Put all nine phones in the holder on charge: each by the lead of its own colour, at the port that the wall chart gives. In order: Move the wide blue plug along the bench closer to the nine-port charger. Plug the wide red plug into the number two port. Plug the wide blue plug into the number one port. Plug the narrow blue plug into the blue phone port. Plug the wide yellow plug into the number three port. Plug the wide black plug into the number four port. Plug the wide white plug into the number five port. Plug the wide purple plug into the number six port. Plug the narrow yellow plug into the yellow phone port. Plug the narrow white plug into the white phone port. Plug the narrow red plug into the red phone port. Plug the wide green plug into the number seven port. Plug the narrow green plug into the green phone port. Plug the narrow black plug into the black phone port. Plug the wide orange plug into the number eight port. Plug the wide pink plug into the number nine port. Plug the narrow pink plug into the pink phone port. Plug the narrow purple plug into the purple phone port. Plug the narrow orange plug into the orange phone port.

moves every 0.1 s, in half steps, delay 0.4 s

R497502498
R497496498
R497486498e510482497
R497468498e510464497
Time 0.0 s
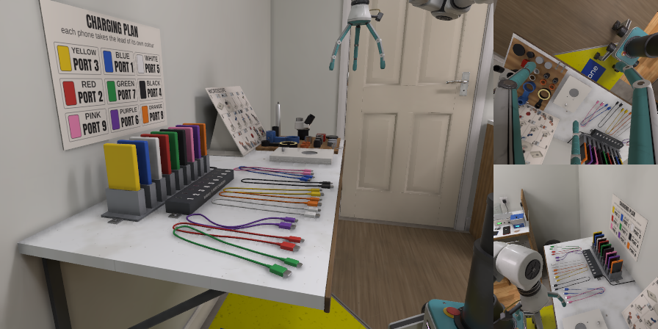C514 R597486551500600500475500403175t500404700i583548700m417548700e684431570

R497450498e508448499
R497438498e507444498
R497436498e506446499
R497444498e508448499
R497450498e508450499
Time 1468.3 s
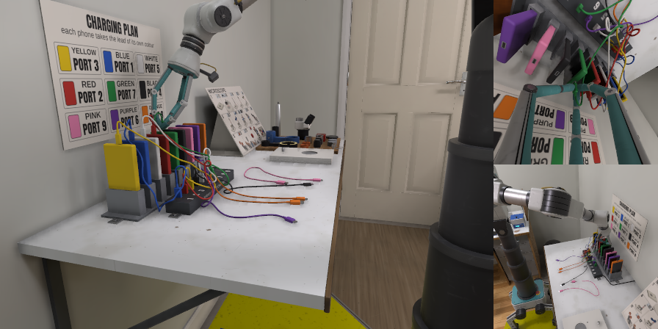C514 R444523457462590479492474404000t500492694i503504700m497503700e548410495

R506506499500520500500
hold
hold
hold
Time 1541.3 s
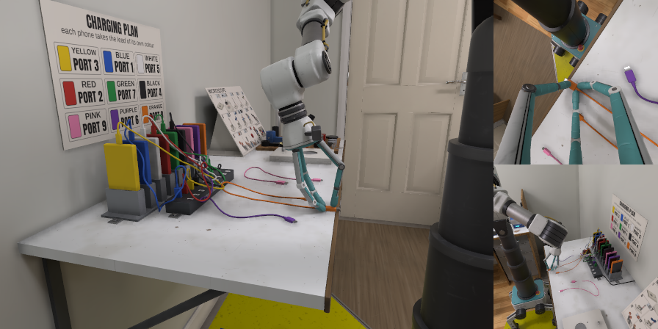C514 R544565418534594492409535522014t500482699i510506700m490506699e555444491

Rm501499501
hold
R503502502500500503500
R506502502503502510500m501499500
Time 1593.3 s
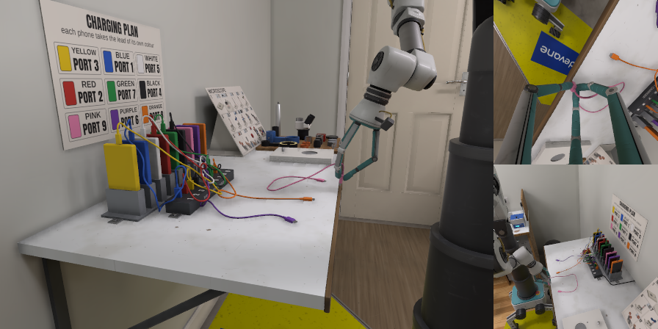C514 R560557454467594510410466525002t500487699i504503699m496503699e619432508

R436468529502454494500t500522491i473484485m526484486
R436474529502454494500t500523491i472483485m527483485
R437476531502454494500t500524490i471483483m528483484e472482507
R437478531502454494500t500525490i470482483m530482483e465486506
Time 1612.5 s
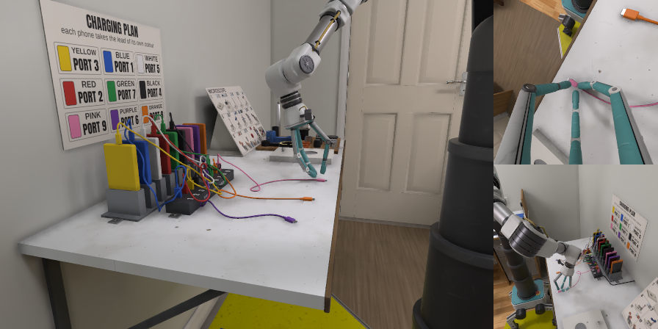C514 R548562473533594492409534524013t500482700i509506700m490505700e584429508

R501520498
hold
R501508498
hold
hold
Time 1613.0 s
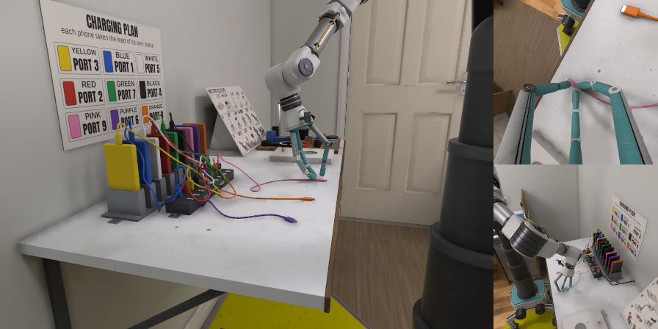C514 R548565473534594492409535524013t500482700i509506700m490505700e582430507

Rm500501499
Ri498498500m503500499
Ri496497500m503500499
Rm502499500
Ri499500500
Ri501501500
hold
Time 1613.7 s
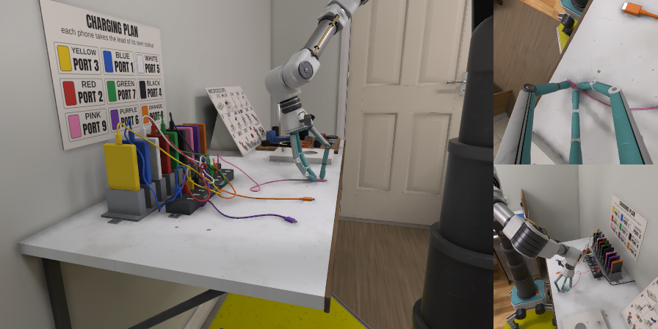C514 R548565473533594492409534524011t500482700i508504699m492505699e582430507

hold
hold
hold
hold
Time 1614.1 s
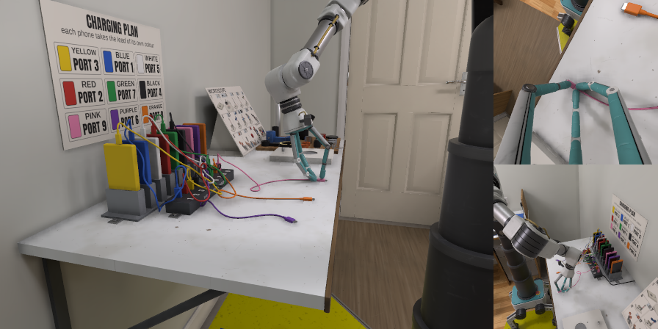C514 R548565473533594492409534524010t500482700i507504700m493505699e582430507

R506500499
R508500499500504500500
R513502492500512500500
R518502486500522500500
R517502478500522500500
R516502472500518500500m499500501
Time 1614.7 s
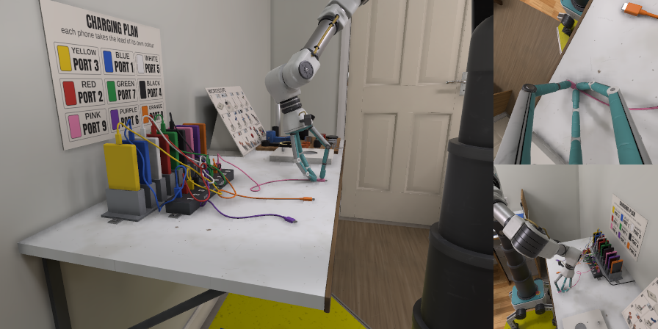C514 R549565473533594492409535524010t500482700i507504700m493504699e582430507

R513502470500512500500
R511502468499510502500
R513500470m500499501
R517502470499502502500m500499500
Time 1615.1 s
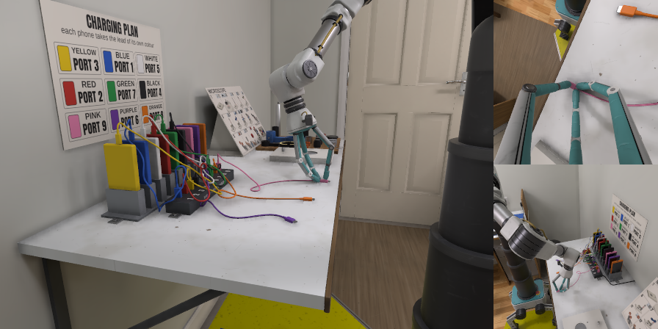C514 R551565470532594488413535535010t500482700i507504700m493505699e585431508

R520502473500496500500m501500500
R522502474500494500500m501500499
R524502478500492500500m501501499
R527502480500492500500
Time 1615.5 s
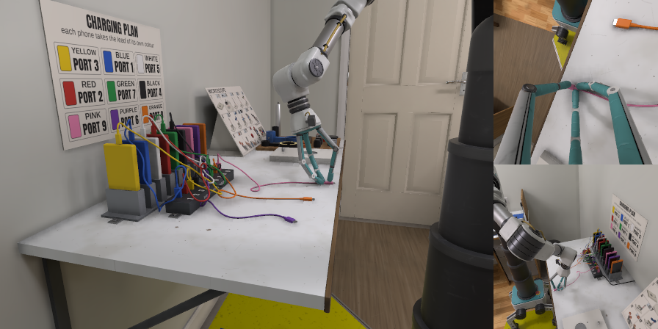C514 R553565464531594486414534538010t500482700i507504700m492504700e586431508

R530502483500492500500
R528500486500494500500e500498500
R522500491500496500500
hold
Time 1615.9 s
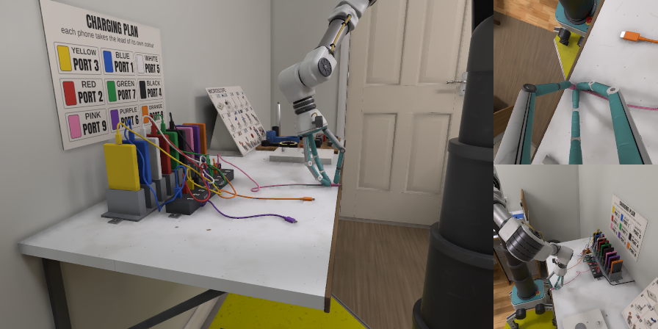C514 R557565461532594488413534535010t500482700i507504700m493504699e587432508

Rm499500500
R503502500
hold
R501502498500496500500
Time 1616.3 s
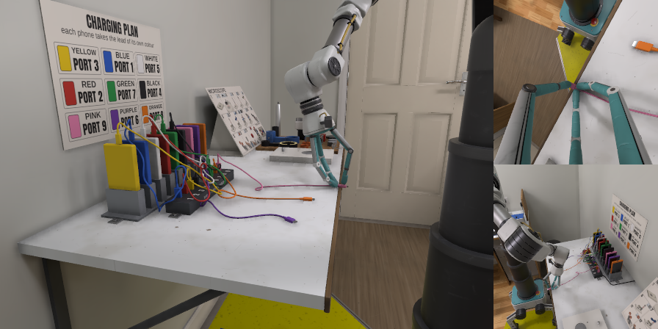C514 R560565459532594489412534532010t500482700i507504700m493505699e588432508

R500502497501484506500
R498502496502470511500e511514498
R500502497506466519500
R501502498506474525500
R503502502506498522500
R504502505504522515500
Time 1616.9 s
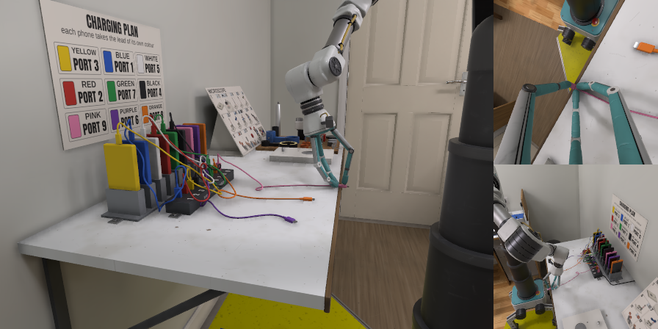C514 R560565459532594490410533528010t500482700i507504700m492505699e588432508

R504502508501538506500t500501500
R503502510500542503500t500502500i500501500
R502504507500532500500
Rt500503499i500502500
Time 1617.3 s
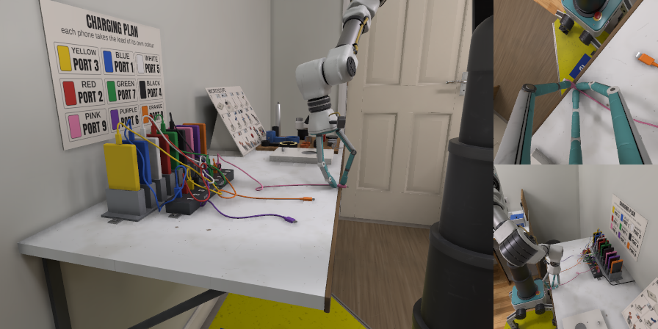C514 R559565459520598496404520521011t500482700i508504700m492505699e595433509

Ri499502500
Rt500503499i498501499
Ri497500499
Ri503504500m495503501
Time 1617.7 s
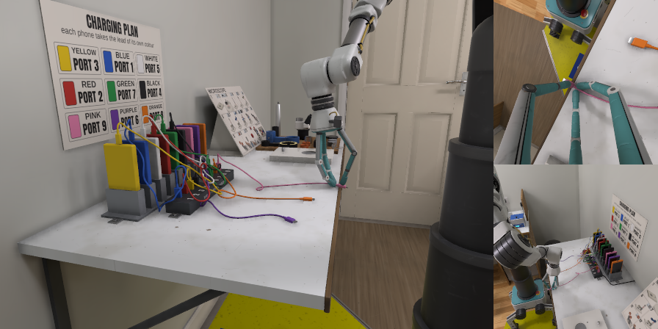C514 R559565460518598493410520538011t500482700i508504700m492505699e598432509

Rt500501500i506505500m495503500
Rt500500501i507504500
Rt500499502i503500501m498501500
Rt500499501i501498501
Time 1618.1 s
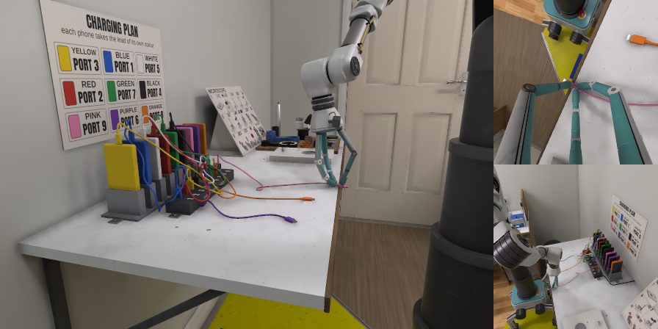C514 R559565460518598493410520539012t500483699i508506699m491505699e598432509

Ri500496502
Rt500502499i499496502
Rt500503498i499497501
Rt500504497i499500500
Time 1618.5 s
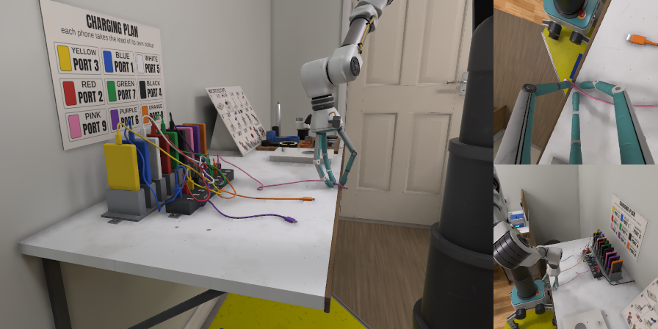C514 R559565460518598493410520539020t500481701i513508700m487508700e599432509

Ri500502499
Rt500500499i501505499
Rt500498502i502508499
Ri503508499
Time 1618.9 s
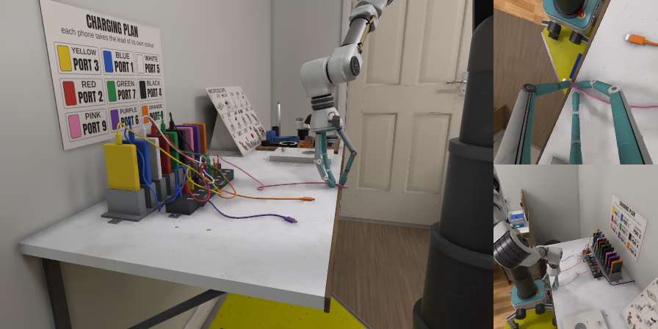C514 R559565460518598493410519539017t500483699i512505701m487508700e599432509

Rt500498502i503506500
Rt500498501i502501501
Ri500494502
Ri500490502
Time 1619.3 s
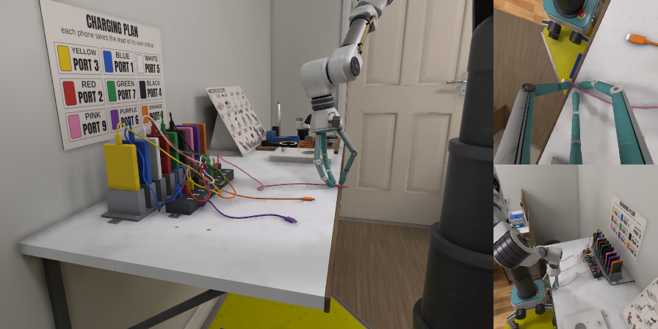C514 R559565460518598493410520539019t500483699i512510699m487508699e599432509

Rt500501500i500489501
Ri499491501
Rt500503499i499498500
Rt500503499i499505500
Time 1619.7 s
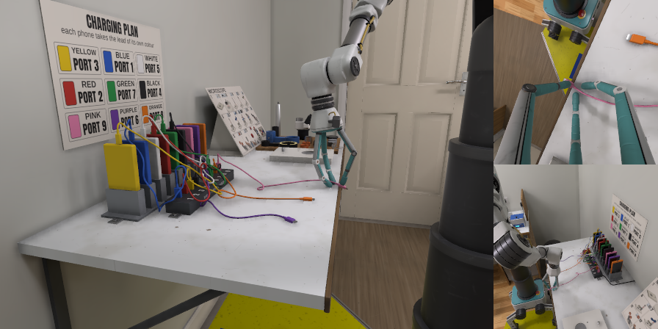C514 R559565460518598493410519539020t500481700i513509700m487508700e599432509

R500502500498498499500t500503499i500507499
R496502502496496492500t500503499i500505500
R496502502496490489500i501505500
R501502498496486492500t500500501i501503500
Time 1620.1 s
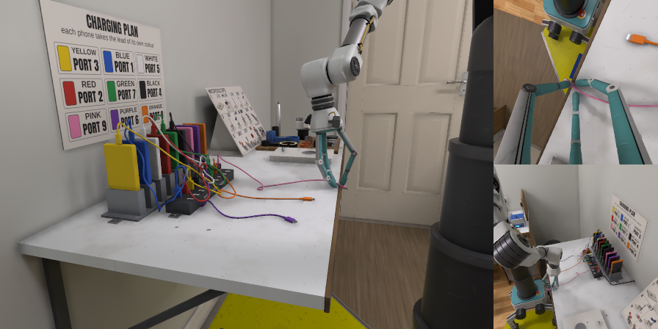C514 R559565460518598493410520539017t500482700i512500700m487508700e599432509

R508502493500484503500t500498501i501504500
R512502494505486514500t500498501i502504500
R512502494507490520500i503502501
R508502496507494520500t500499500i504500501
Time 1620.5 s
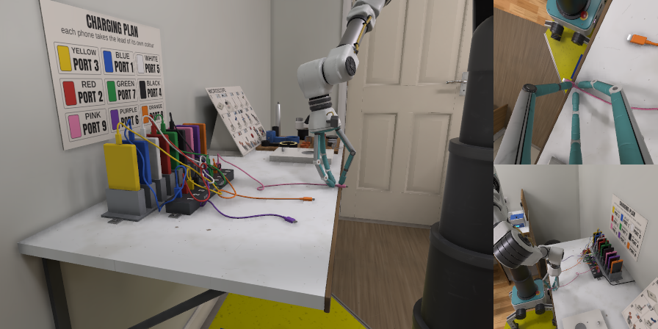C514 R559565460523597491410524536016t500485699i512507700m487507700e596432509

R505504496505498516500i503497502
Rt500499499i502495501
Ri499496500
R503504500t500501499i497497499
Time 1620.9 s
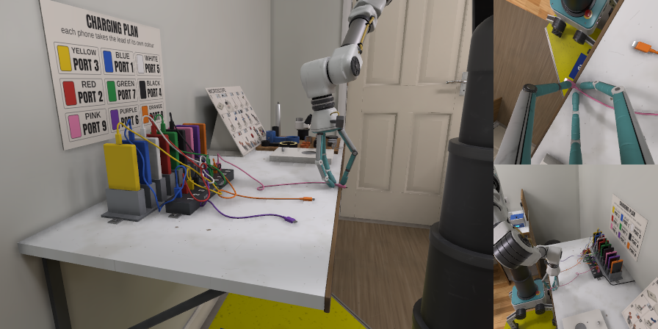C514 R560565460516599495406517529019t500483700i513510700m487508700e600432509

Rt500502500i496499499
Rt500503501i496501499
Ri499502500
Rt500503501i501502500
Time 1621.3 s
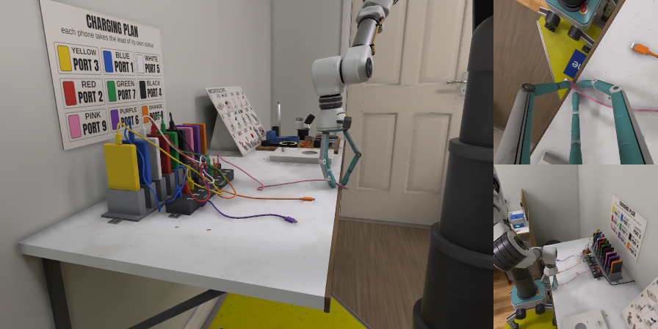C514 R560565460511599497405511529019t500481699i513505700m487508700e602432509

hold
Ri502501500
Rt500503498
R502504501502500507500t500502497
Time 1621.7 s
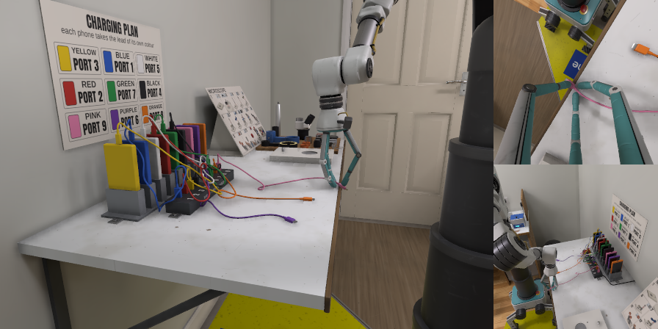C514 R560565460511599497405511529017t500482700i510507700m487508700e602432509

R506504499503500512500t500500498
R508504499504500518500t500501498
R510504497506500519500t500501500
R510504497507500520500t500501501
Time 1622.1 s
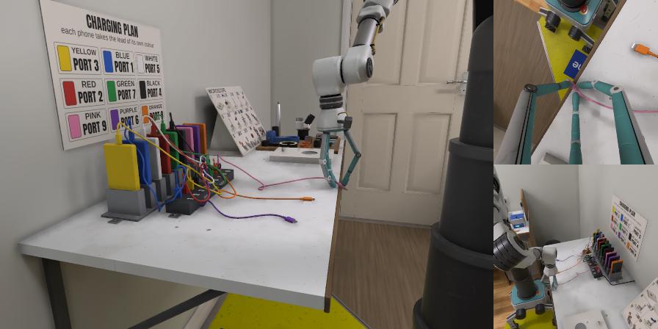C514 R560565460511599497405511529018t500483700i512508700m487508700e602432509

R510502497506500522500t500502502
R508504499506500522500t500504502
R508504499506500522500t500504502
R507506498506500522500
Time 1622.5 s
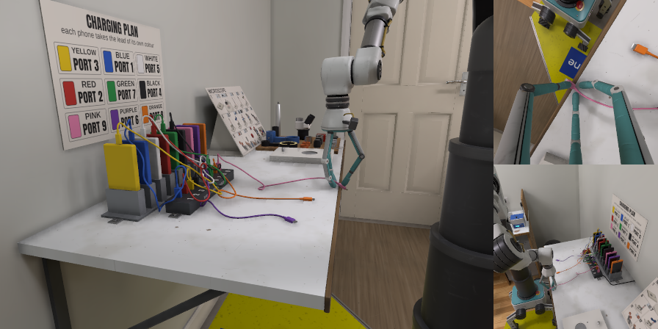C514 R561566459502600500404502529019t500482698i512508700m487508700e607432509

R506504499506500522500t500504498
R503504500507500520500t500501498
R503504500506498519500t500497498
Rt500498498
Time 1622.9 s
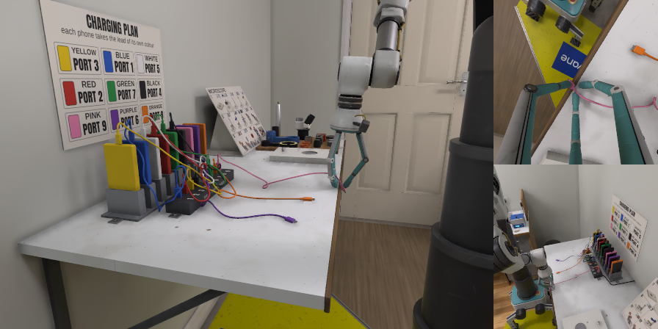C514 R562565459490599504405489529019t500482702i512508700m487508700e613433509

Rt500501498
Rt500505498
Rt500508499
Rt500507500
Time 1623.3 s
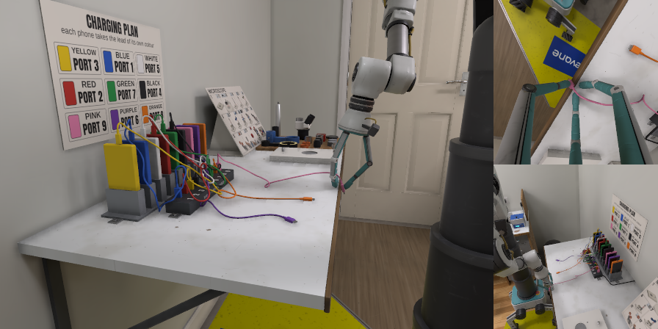C514 R562566459478597508407477528021t500479700i512508700m487508700e615433508

Rt500505501
Rt500505501
Rt500505501
Rt500506499
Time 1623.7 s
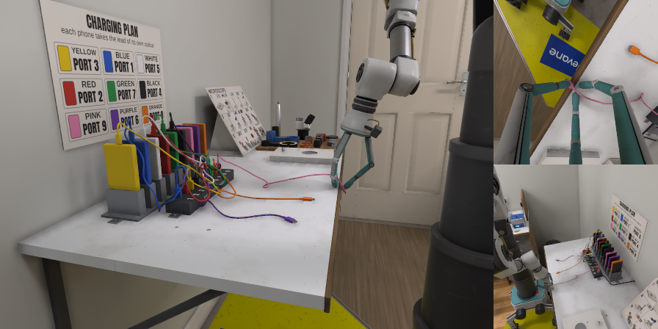C514 R562566459477597507407476528019t500481699i512508700m487508700e616433508

Rt500507497
Rt500505497
Rt500503497
Rt500504497
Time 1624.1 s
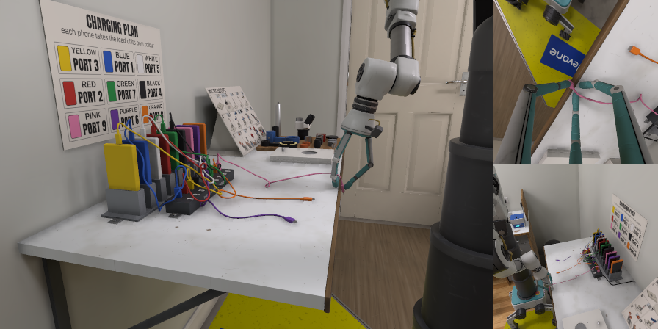C514 R562566459477597507407476528020t500481702i512508700m487508700e616433508

hold
Rt500505499
Rt500505501
Rt500504502
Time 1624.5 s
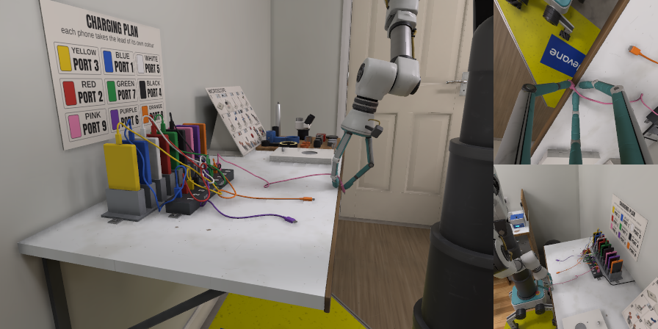C514 R562566459477597507407476528019t500482699i512508700m487508700e616433508

R500502500501500506500t500504502
R500502500503500510500
R503504500505500514500t500506498
R503502500503500512500t500504497
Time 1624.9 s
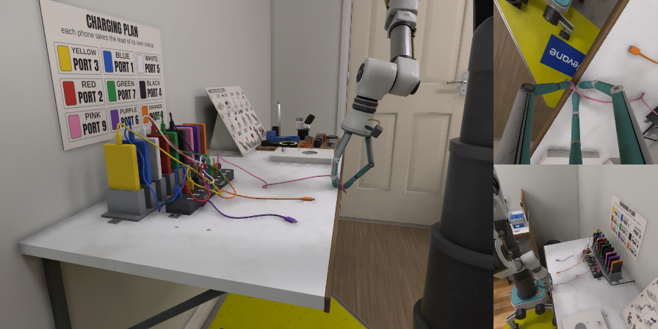C514 R562566459477597507407476528019t500482700i512508700m487508700e616433508

R501502498503500510500t500501498
Rt500501498
Rt500502497
Rt500504497
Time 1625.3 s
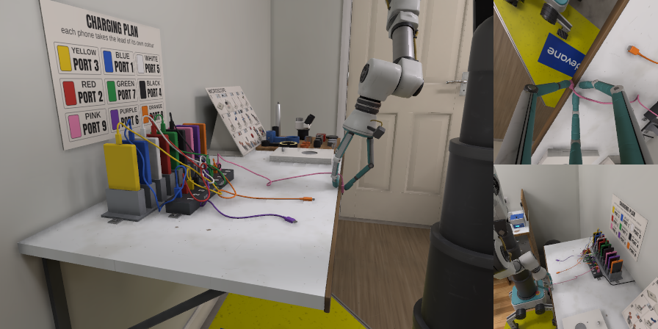C514 R562566459473596509408471527019t500482701i512508700m487508700e617434508

Rt500506499
Rt500505501
Rt500504502
Rt500504502
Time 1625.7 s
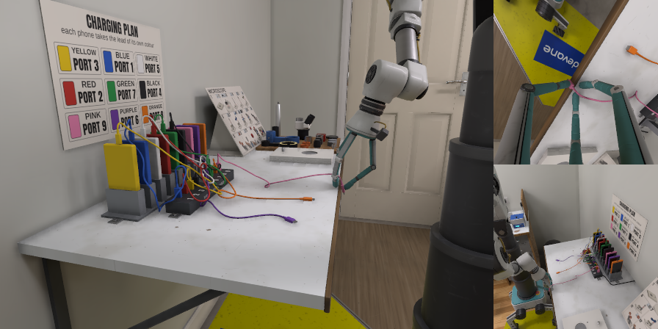C514 R562566459470595510409468527019t500481698i512508700m487508700e617434508

hold
Rt500506499
Rt500506497
Rt500503497
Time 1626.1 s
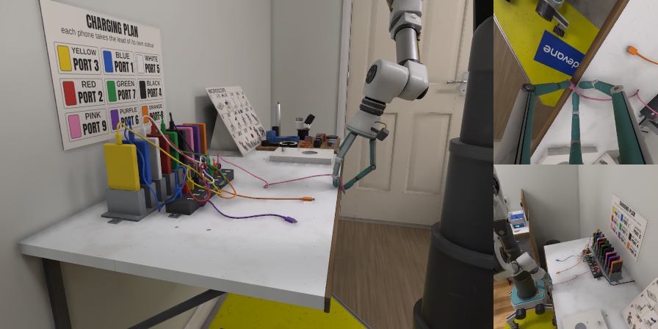C514 R562566459470595509409469527019t500481701i512508700m487508700e617434508

Rt500501498
Rt500502497
Rt500503498
Rt500505498
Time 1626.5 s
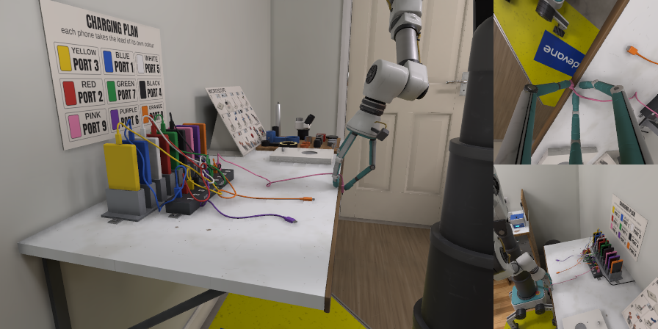C514 R562566459470595509409469527019t500482700i512508700m487508700e617434508

Rt500506500
Rt500504502
Rt500504502
Rt500504501
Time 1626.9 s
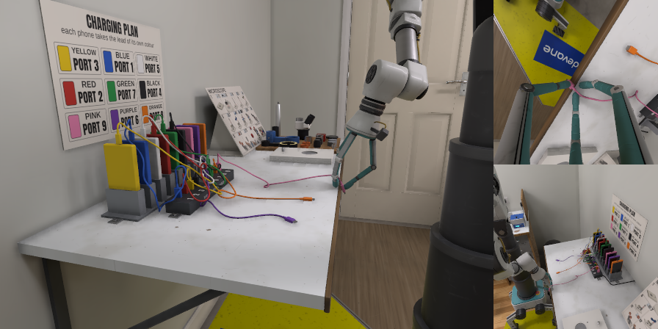C514 R562566459470595509409468527019t500481698i512508700m487508700e617434508

Rt500506499
Rt500507497
Rt500505497
Rt500503497
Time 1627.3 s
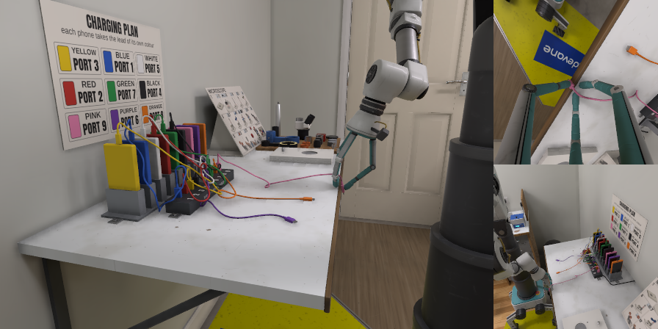C514 R562566459470595509409469527020t500481701i512508700m487508700e617434508

Rt500504497
Rt500504498
Rt500505499
Rt500505501
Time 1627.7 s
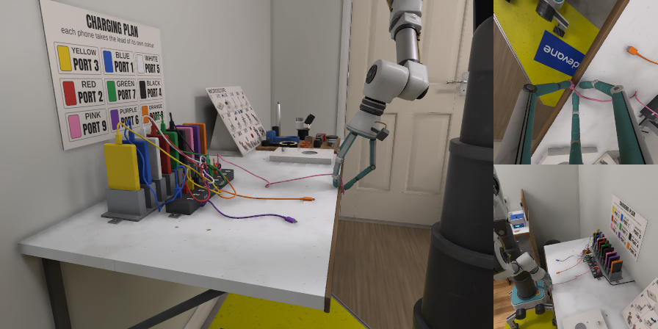C514 R562566459470595509409469527019t500482699i512508700m487508700e617434508

Rt500504502
Rt500504502
hold
Rt500506498
